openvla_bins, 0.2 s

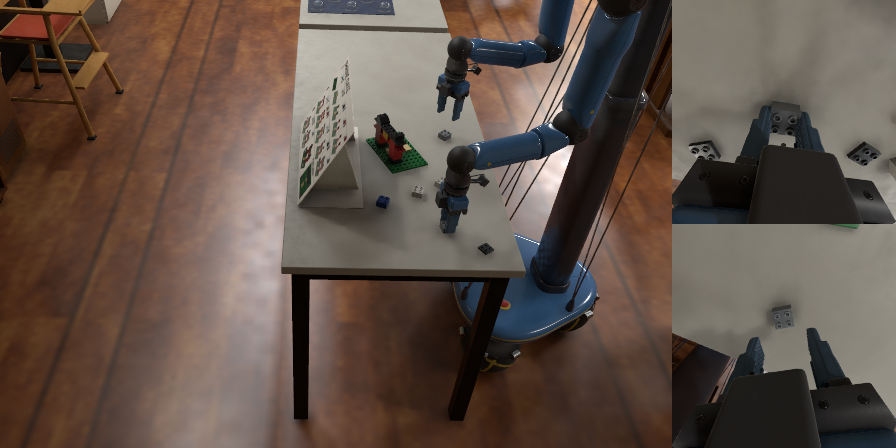R 367 -364 2053, -3 74 67, -66 -52 54, 52. L 315 0 1771, -4 74 67, -22 -67 71, 30. Base. Camera 1203, 4 -74 -67

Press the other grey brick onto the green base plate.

128 128 128 128 128 128 142 128 128 128 128 128 128 0 128 128 128
